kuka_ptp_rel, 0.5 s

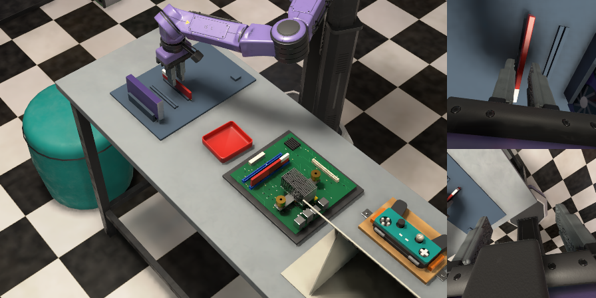R joints 146 -5 31 67 16 -98 61, 544 -41 333, 0 0 -100, 0 -100 0, 94. L joints 79 57 91 101 -66 -100 10, 509 264 55, 0 0 -100, 90 43 0, 22. Torso joints 774. Base. Camera 733 1596 1325, -17 -62 -76, -96 27 0

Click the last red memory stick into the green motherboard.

L: PTP_REL {A1 -0.78, A2 -0.37, A3 -0.83, A4 -0.70, A5 -1.49, A6 1.90, A7 -0.96}
